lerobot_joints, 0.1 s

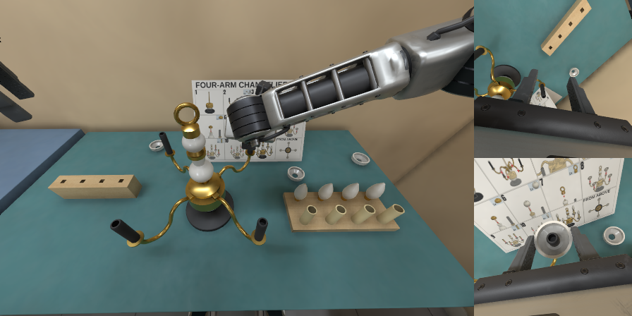R joints 108 17 -112 113 -125 82 -68, 491 -42 190, 71 -11 -70, -15 -99 0, 59. L joints 132 73 -96 112 -76 111 -20, 366 353 355, 20 8 -98, 84 49 21, 50. Torso joints 362. Base. Head 0 46. Camera 121 0 476, 70 0 -72, 0 -100 0
{"right_j1.pos": 107.9, "right_j2.pos": 16.6, "right_j3.pos": -111.8, "right_j4.pos": 112.9, "right_j5.pos": -125.4, "right_j6.pos": 81.9, "right_j7.pos": -68.2, "right_grip.pos": 54, "left_j1.pos": 131.7, "left_j2.pos": 73.1, "left_j3.pos": -96.0, "left_j4.pos": 112.0, "left_j5.pos": -76.4, "left_j6.pos": 110.8, "left_j7.pos": -20.3, "left_grip.pos": 46, "t1.pos": 361.7, "forward.pos": 0.0, "left.pos": 0.0, "turn_left.pos": 0.0, "pan.pos": -0.1, "tilt.pos": 45.8}

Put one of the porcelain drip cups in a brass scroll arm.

{"right_j1.pos": 105.0, "right_j2.pos": 15.8, "right_j3.pos": -114.0, "right_j4.pos": 112.4, "right_j5.pos": -128.9, "right_j6.pos": 81.1, "right_j7.pos": -66.0, "right_grip.pos": 45, "left_j1.pos": 131.7, "left_j2.pos": 73.1, "left_j3.pos": -96.1, "left_j4.pos": 112.0, "left_j5.pos": -76.5, "left_j6.pos": 110.8, "left_j7.pos": -20.3, "left_grip.pos": 46, "t1.pos": 361.7, "forward.pos": -0.2, "left.pos": 0.0, "turn_left.pos": 0.0, "pan.pos": 0.0, "tilt.pos": 45.7}
